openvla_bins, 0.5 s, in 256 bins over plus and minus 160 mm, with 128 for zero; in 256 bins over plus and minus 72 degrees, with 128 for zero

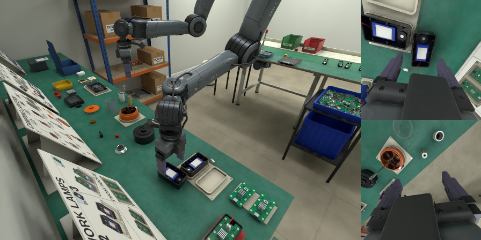R -270 -254 998, 0 82 57, -18 -56 81, 94. L -30 149 658, -1 82 58, -66 43 -61, 80. Base. Camera 575, 0 -82 -57

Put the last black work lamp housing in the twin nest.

128 128 128 128 128 128 255 125 130 127 128 124 124 216 128 128 128
